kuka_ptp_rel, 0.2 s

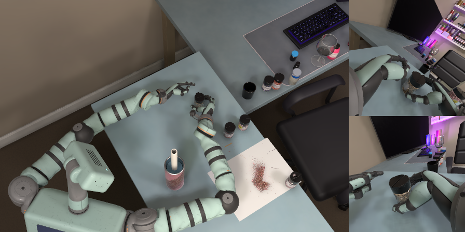R joints 78 84 -50 99 55 -40 130, 753 -302 33, 54 65 -53, 77 -64 0, 63, tips 13 2 104, 18 77 105, 4 77 105. L joints 115 6 -56 35 -113 28 -105, 749 -259 79, -2 -95 -30, -99 -3 13, 0, tips 27 -65 79, 24 -92 102, 4 -34 54. Torso joints 40. Camera -61 -415 1552, 43 12 -90, 25 -97 -1

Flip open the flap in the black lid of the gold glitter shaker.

R: PTP_REL {A1 -0.02, A2 0.03, A3 0.00, A4 -0.01, A5 0.00, A6 0.06, A7 -0.02}
R: GRIP(62.2)
L: PTP_REL {A1 0.02, A2 -0.11, A3 0.01, A4 -0.15, A5 0.03, A6 -0.03, A7 -0.06}
